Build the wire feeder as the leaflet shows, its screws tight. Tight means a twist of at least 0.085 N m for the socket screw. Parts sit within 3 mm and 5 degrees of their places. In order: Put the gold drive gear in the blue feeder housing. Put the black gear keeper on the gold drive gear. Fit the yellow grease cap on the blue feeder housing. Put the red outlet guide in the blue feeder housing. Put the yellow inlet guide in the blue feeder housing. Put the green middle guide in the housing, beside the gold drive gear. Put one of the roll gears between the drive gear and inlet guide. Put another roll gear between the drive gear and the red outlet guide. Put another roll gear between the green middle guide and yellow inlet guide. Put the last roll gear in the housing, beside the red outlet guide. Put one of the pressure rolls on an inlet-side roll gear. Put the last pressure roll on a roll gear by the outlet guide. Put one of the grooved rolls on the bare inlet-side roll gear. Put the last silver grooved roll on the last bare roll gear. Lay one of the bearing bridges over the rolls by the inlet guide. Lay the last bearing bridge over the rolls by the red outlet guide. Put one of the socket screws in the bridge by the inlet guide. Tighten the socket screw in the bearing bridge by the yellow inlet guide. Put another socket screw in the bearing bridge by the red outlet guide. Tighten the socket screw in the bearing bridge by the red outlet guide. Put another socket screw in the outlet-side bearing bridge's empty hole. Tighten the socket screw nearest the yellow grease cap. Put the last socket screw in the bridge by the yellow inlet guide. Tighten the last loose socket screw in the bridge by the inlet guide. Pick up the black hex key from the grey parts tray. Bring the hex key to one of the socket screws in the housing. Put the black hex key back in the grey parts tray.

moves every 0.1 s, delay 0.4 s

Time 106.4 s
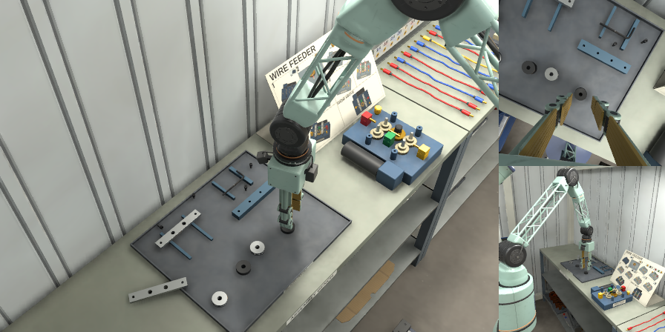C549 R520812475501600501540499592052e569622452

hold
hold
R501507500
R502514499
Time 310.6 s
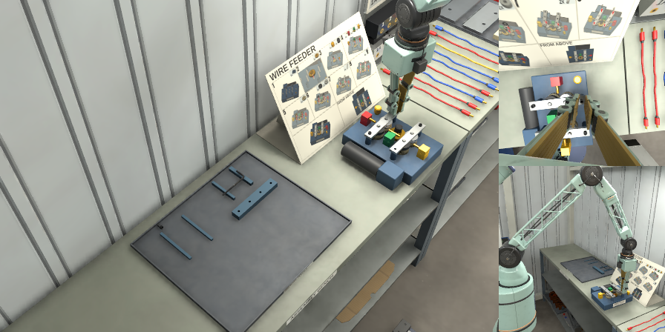C549 R604803567500600500581500559015e629619509

R500500500500461500500
R500500500500461500500
R500500500500461500500
R500500500500460500500
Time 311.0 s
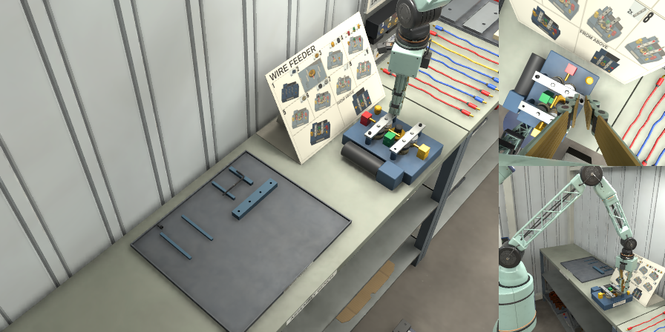C549 R603803567500600500532500595015e630619509

R500499500500460500500
R500500500500461500500
R500500500500461500500
R500500500500461500500
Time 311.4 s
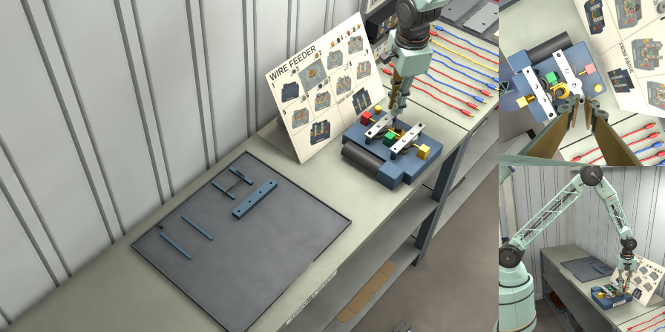C549 R603803567500600500472500596015e630619509

R500500500500461500500
R500500500500461500500
R500500500500460500500
R500500500500460500500
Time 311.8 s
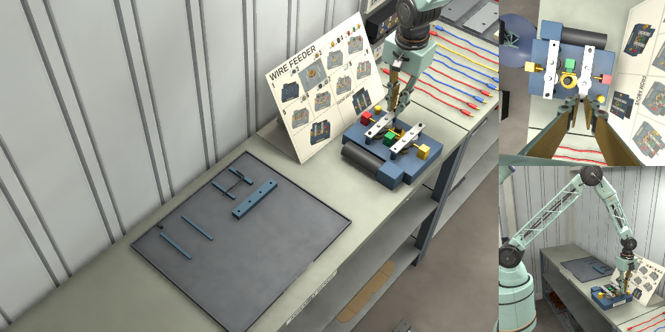C549 R603803567500600500422500562015e630619509

R500500500500466500485
R500500500500481500500
hold
hold
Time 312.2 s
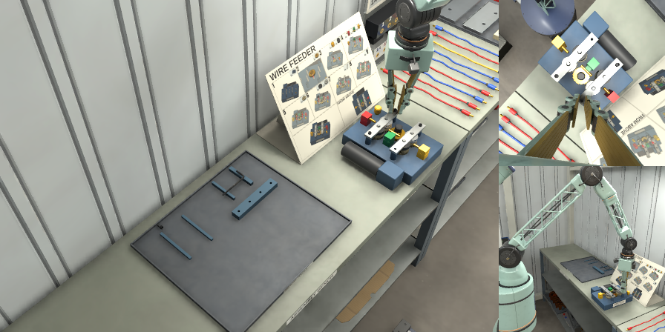C549 R603803567500600500400500505015e630619509

hold
hold
hold
hold
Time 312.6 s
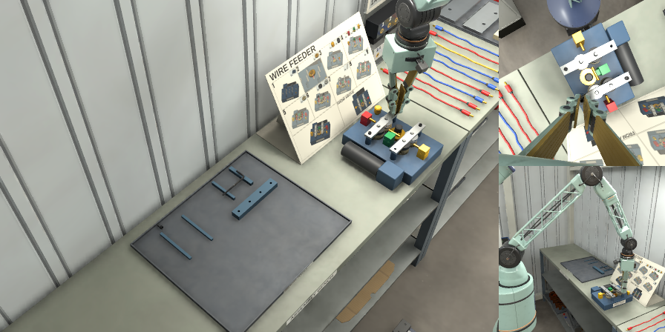C549 R603803567500600500402500481009e630619509

R500500500500517500500
R500500500500534500500
R500500500500539500500
R500500500500539500500
R500500500500540500500
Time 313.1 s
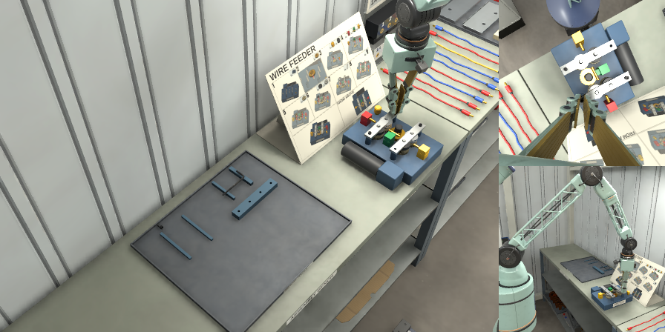C549 R604803567500600500401500485008e630619509

R500500500500540500500
R499500500500539500500
R499500500500539500500
R499500500500539500500
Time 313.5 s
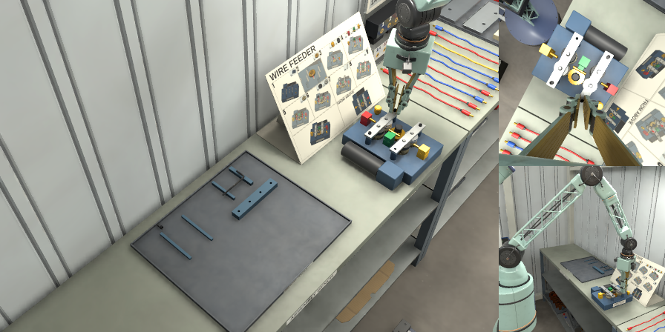C549 R604803567500600500410500544008e630619509

R499500500500539500500
R499500500500540500500
R499500500500540500500
R499500500500539501500
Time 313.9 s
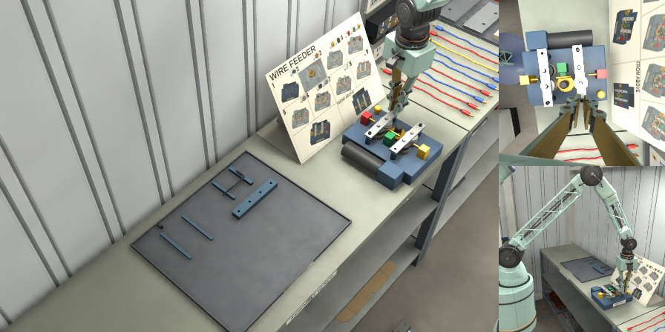C549 R604803567500600500445500584008e630619509

R499500500500539501500
R499500501500539500500
R499500501500539500500
R499500501500540500500
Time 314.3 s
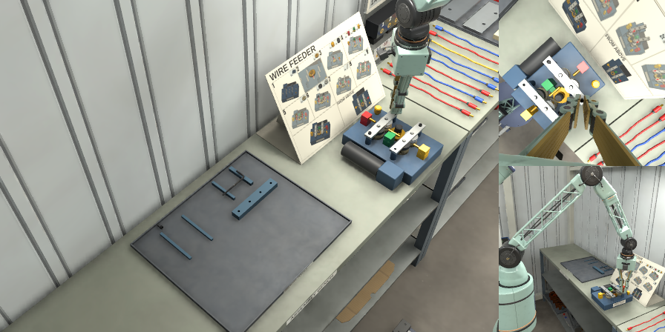C549 R604803567500600500511500599008e629619509

R499500501501540501500
R499500501501539500500
R499500501500539500500
R499500501500539500500
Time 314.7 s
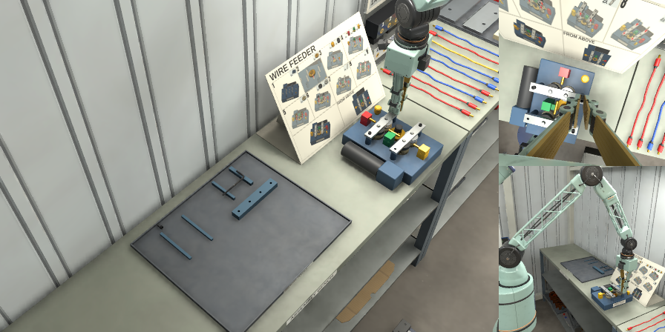C549 R604803567501600500566500575008e629619509

R500500501501539501500
R500501501501539501500
R500501501500539500500
R500501501499540500500
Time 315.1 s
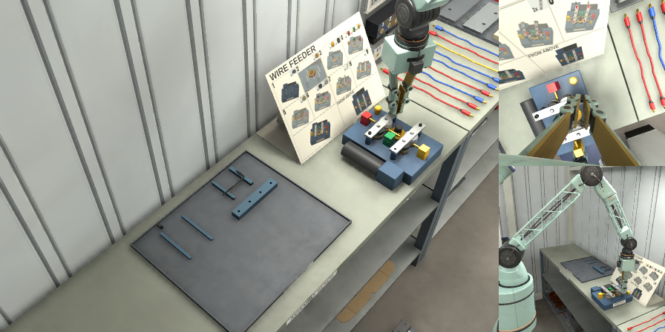C549 R604803567501600499597499523008e629620509

R500501501500540500500
R500501501501539500500
R500501501501539500500
R500501501500539500500
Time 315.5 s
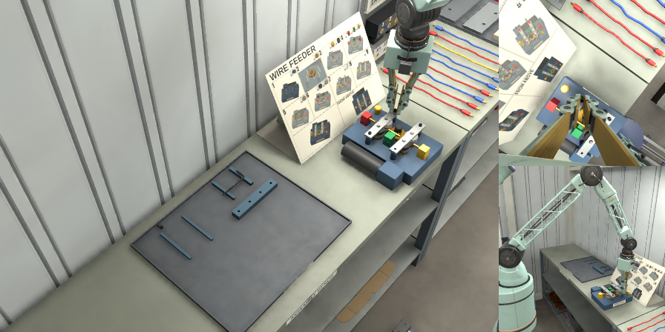C549 R603803567501600499593499463008e629619509

R500501501500539501500
R500501501501540500500
R500501501501540500500
R500501501500539500500
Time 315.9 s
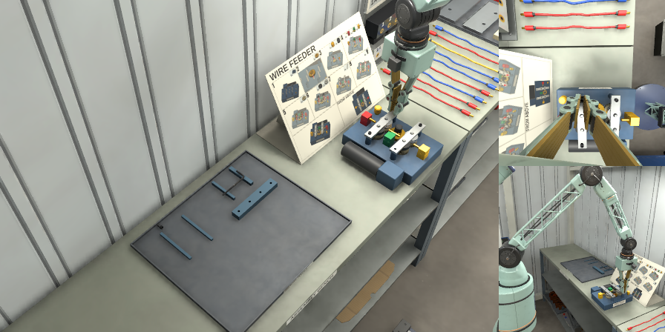C549 R603803567500600500555500417008e629619509

R500501500500539500500
R500501500500540500500
R500501500500539500500
R500501500500539500500
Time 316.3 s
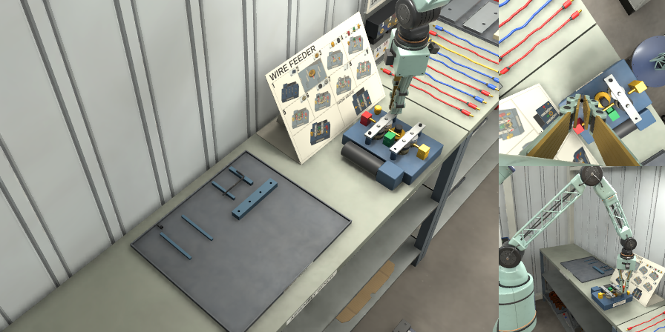C549 R603803567500600500497500400008e629619509

R500501500500535500510
R500501500500519501506
hold
R500501500500500500500
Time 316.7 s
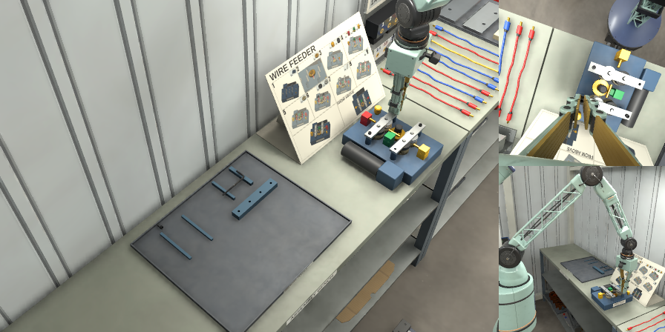C549 R603803567500600500440500420008e629619509

hold
hold
hold
hold
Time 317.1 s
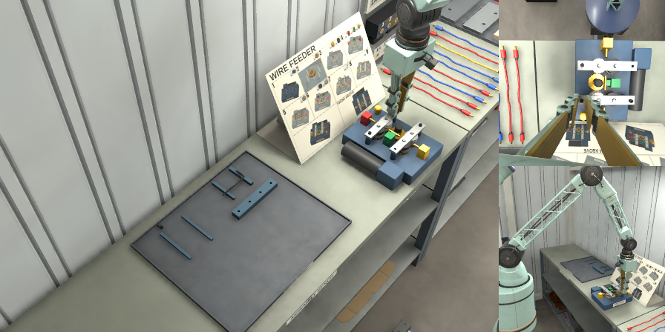C549 R603803567500600500422500437017e630620509

hold
R500500500500483500500
R500500500500466500500
R500500500500460500500
R500500500500460500500
R500500500500461500500
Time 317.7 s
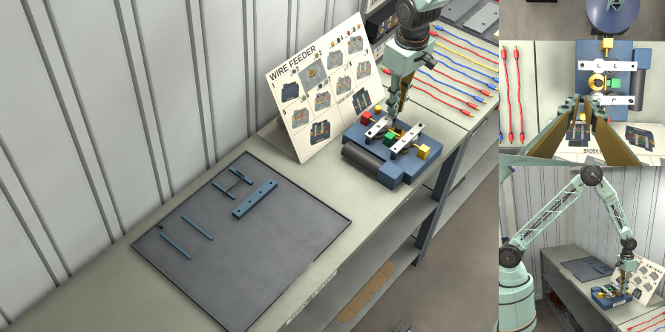C549 R603803567500600500424500435015e630620509

R500500500500461500500
R500500500500460500500
R500500500500460500500
R500500500500461500500
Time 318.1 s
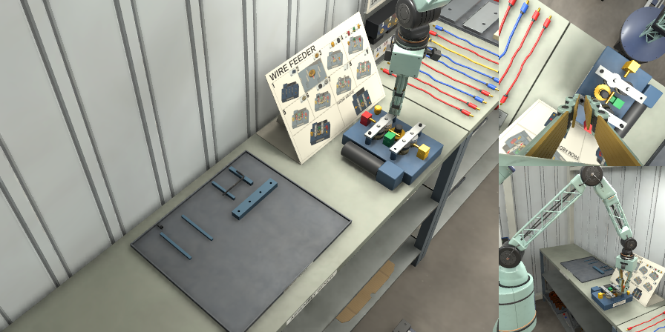C549 R603803567500600500475500403015e630620509

R500500500500461500500
R500500500500461500500
R500500500500461500500
R500500500500460500500
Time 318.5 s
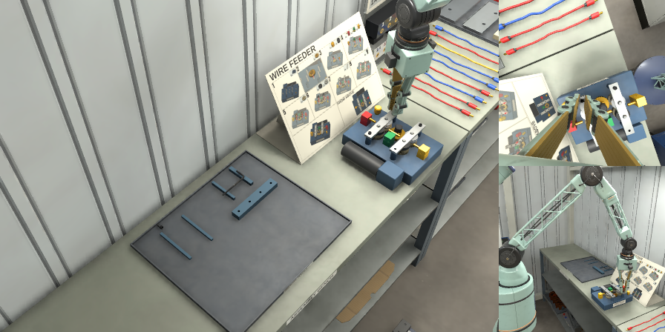C549 R603803567500600500536500407015e629620509

R500500500500460500500
R500500500500461500500
R500500500500461500500
R500500500500461500500
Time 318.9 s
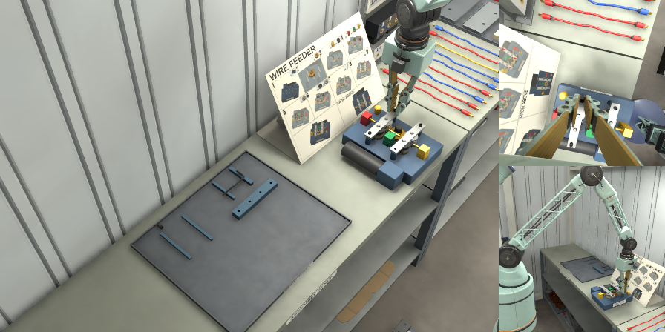C549 R603803567500600500583500444015e629620509

R501500500500460500500
R501500500500460500500
R500500500500461500500
R499500500500461500500
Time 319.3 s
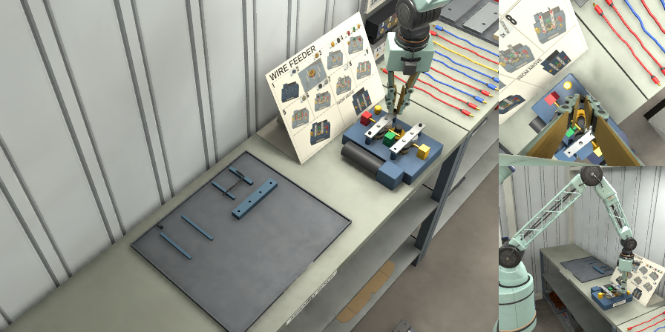C549 R603803567500600500600500502015e629620509

R500500500500461500500
R500500500500461500500
R500500500500460500500
R500500500500460500500
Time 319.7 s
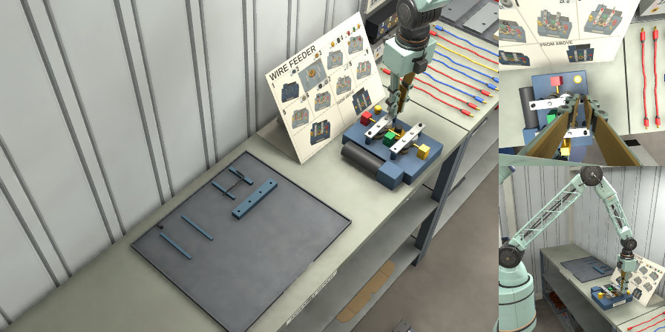C549 R604803567500600500585500553015e630619509

R500500500500461500500
R500500500500461500500
R500500500500461500500
R500500500500461500500
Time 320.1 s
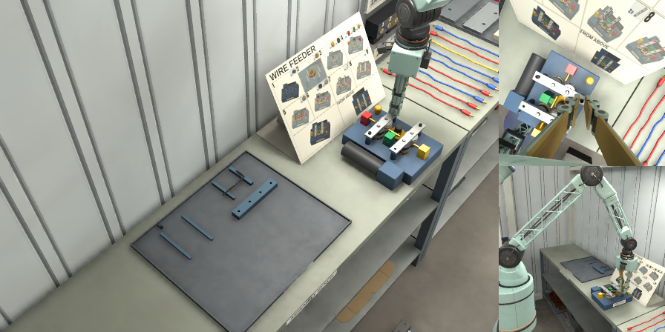C549 R603803567500600500532500595015e630620509

R500500500500461500500
R500500500500460500500
R500500500500460500500
R500500500500461500500
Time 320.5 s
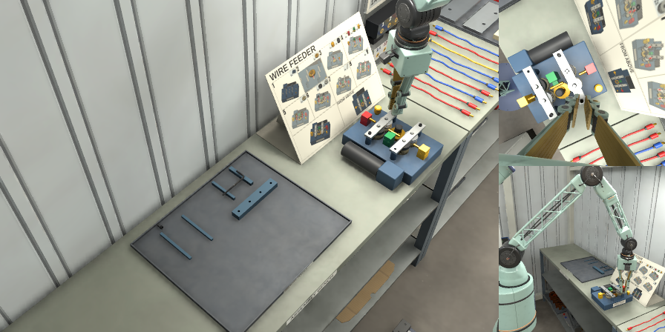C549 R603803567500600500472500596015e630620509

R500501500500461500500
R500500500500461500500
R500500500500461500500
R500500500500460501500
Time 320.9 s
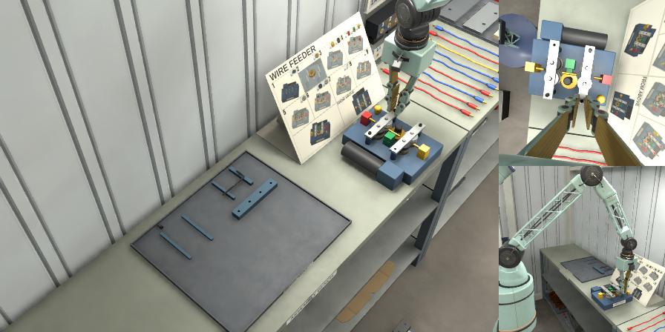C549 R603803567500600500421500562015e629620509

R500500500500465501485
R501500500500481500500
R500500500
hold
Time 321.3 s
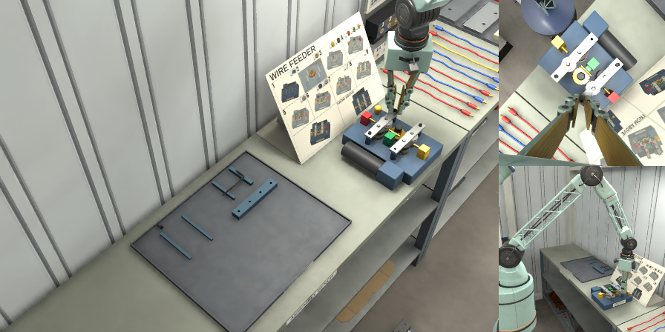C549 R603803567500600500400500506015e629620509

hold
hold
hold
hold
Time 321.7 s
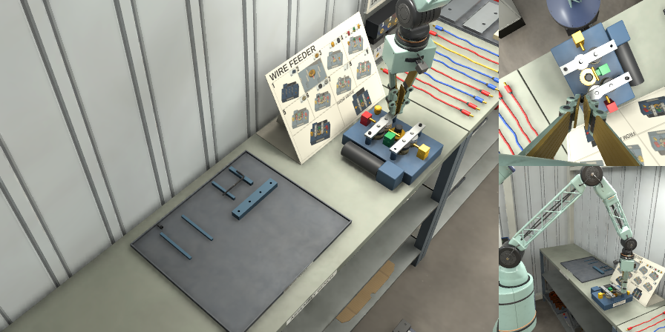C549 R604803567500600500402500481009e629620509

R500500500500517500500
R500500500500534500500
R500500500500539500500
R500500500501539500500
R500500500501540500500
R500500500500540500500
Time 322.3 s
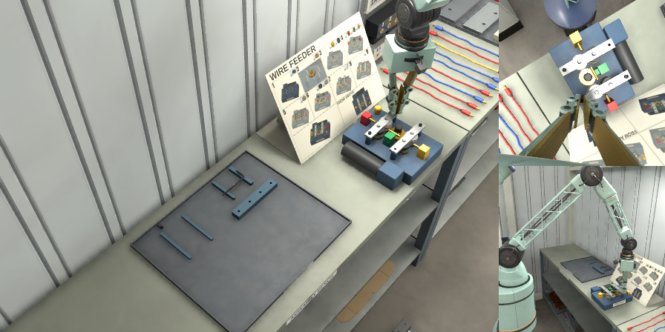C549 R604803567500600500400500492008e629620509

R500500500499539501500
R500500500499539501500
R500500500500539500500
R500500500500539499500
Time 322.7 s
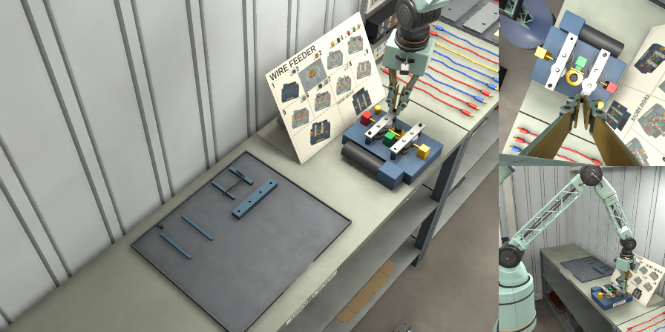C549 R604803567500600501414500551008e629619508

R500500500500539500500
R499500500500540501500
R500500500500540500500
R500501500500539499500
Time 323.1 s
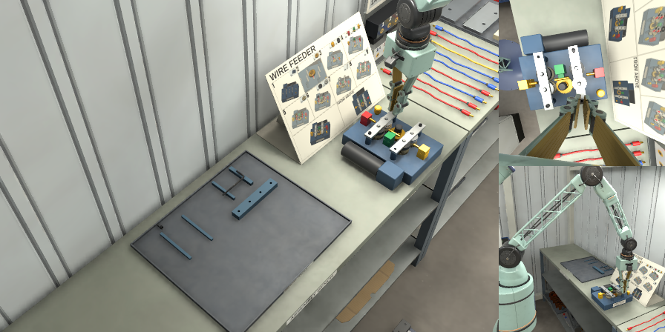C549 R604804567500600500458500591008e630620509

R500501500500539500500
R500501500500539501500
R500501501500539501500
R500501501500540500500
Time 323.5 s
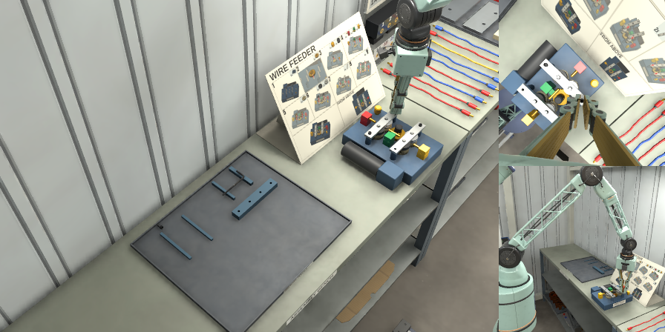C549 R604804567500600500519500598008e630620509

R500501501500540500500
R500501500500539500500
R500501500500539500500
R500501500500539500500
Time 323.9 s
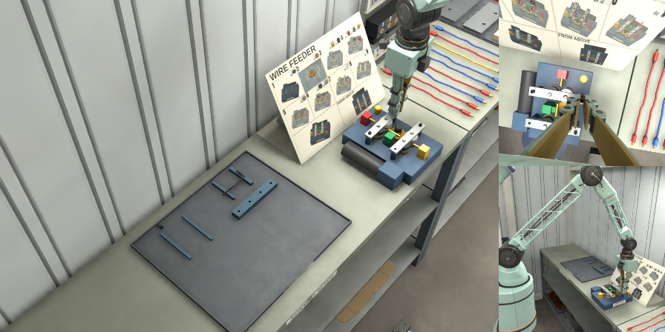C549 R604804567500600500571500570008e630620509

R500501501500539500500
R500501501500540500500
R500501501500540500500
R500501500500539500500
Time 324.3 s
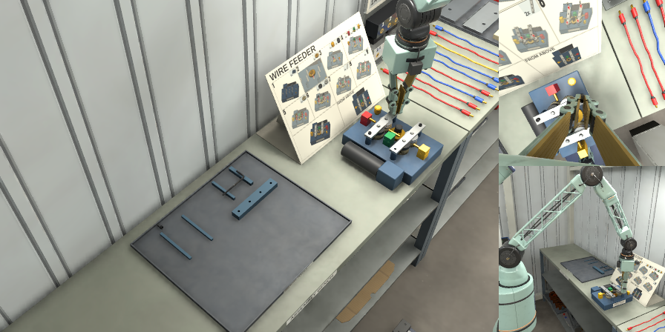C549 R604804567500600500599500516008e630620509

R500501500500539500500
R500501500500539500500
R500501500500539500500
R500501500500539500500
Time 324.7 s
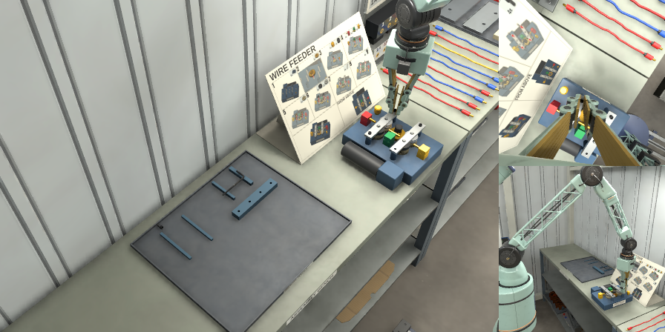C549 R604804567500600500590500456008e630620509

R500501500500540500500
R500501500500539500500
R500501500500539500500
R500501500500539500500
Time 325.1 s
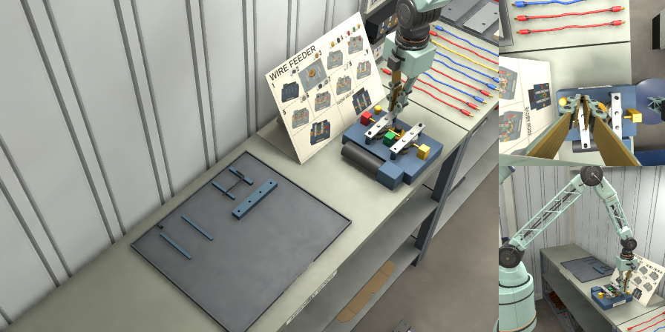C549 R604804567500600500549500413008e630620509

R500501500500540500500
R500501500500540500500
R500501500500539500500
R500501500500534500510
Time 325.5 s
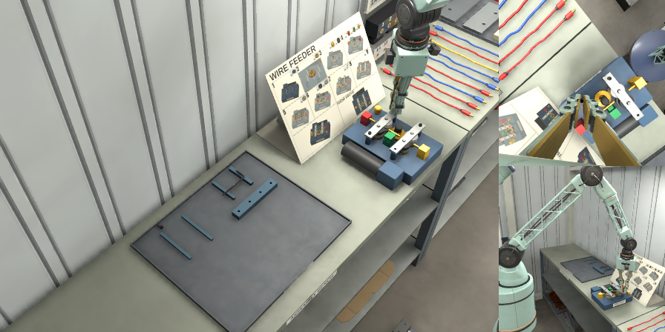C549 R603804567500600500489500401008e630620509

R500501500500519500507
hold
hold
hold
